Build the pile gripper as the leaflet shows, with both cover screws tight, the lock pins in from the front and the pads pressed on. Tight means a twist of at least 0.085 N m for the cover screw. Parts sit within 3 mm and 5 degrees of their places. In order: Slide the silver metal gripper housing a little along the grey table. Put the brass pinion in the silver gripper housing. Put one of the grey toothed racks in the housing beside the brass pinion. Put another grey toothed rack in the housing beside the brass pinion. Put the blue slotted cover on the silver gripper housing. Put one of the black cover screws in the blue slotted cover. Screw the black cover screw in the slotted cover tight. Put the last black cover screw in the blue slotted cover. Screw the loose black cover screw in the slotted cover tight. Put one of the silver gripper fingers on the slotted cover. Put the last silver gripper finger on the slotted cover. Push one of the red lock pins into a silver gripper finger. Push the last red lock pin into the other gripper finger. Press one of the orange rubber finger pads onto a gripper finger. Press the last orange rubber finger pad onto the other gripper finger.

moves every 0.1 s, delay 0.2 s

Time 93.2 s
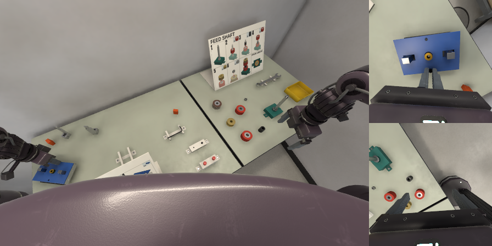C562 R606638311500600500501500400110e633550245 L351673289501600500412501548009e370553237

L497500499500551501500
L497500499500551501500
L499499499501551500500
L498499500501551500500
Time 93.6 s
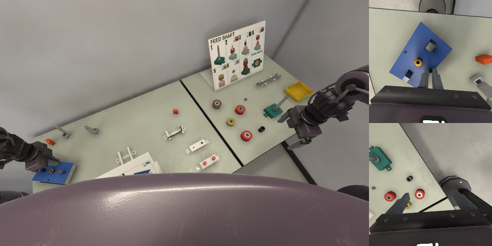C562 R606638311500600500501500400110e633550245 L351673288500600499471501596009e370553237

L498499501501551500500
L499499502501551501500
L499499502501551501500
L500499502501551500500
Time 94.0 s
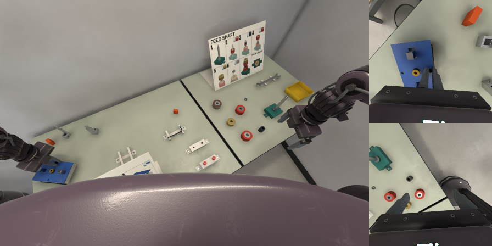C562 R606638311500600500501500400110e633550245 L351673288500600499546500589009e371553237

L500499503501551500500
L501499503501551500500
L502499503501551499500
L502499503501548499500
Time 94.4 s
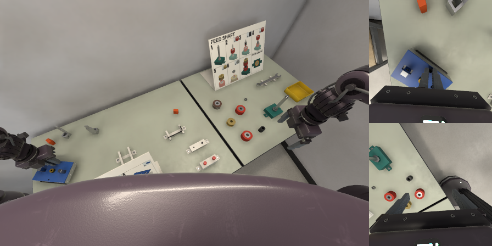C562 R606638311500600500501500400110e633550246 L350673288500600499595500531009e371553238

L502499502501530500500
hold
L503499502
L503499502501500499500
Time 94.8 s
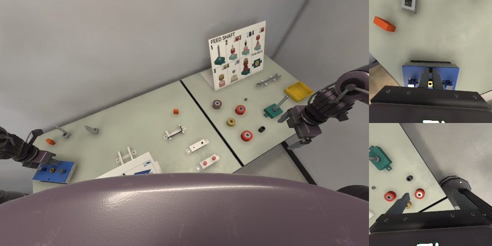C562 R606638311500600500501500400110e633550246 L350673288500600499599500486009e371553238

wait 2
L503499502501500500515
L503500502501500500513
hold
L503500502501500499500
L502499501
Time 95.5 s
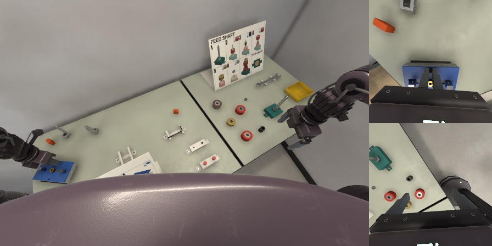C562 R606638311500600500501500400110e633550246 L350673288499600499599500485009e371553238

L500498499500496500500
L500499498500477500500
L501499498501459500500
L501499499500451500500
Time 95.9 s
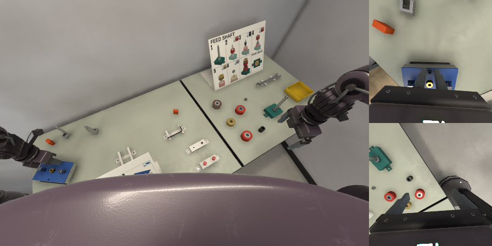C562 R606638311500600500501500400110e633550245 L351673289500600499600500492022e371553237

L500499499500449500500
L500499500500449500500
L500499499500449500500
L501500499500449500500
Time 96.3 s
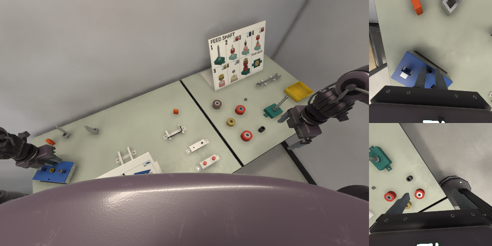C562 R606638311500600500501500400110e633550245 L350673288500600500579500561022e371553237

L501499499500449500500
L502499499500449500500
L501499498500449500500
L501499499500449500500
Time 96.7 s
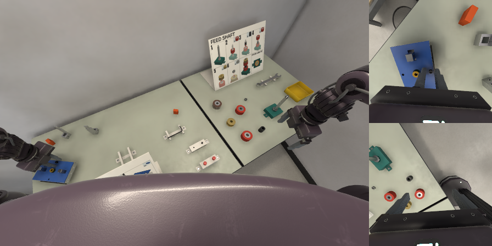C562 R606638311500600500501500400110e633550245 L351673289500600500514500599022e371553237

L501499500500449500500
L501500500499449500500
L500499499499449500500
L500499499500449500500
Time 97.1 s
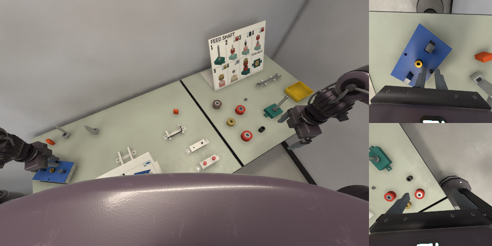C562 R606638311500600500501500400110e633550245 L351673289500600500440500580022e371553237

L500499499500449500500
L500499498500449500500
L500500498500449500500
L500500499500449500500
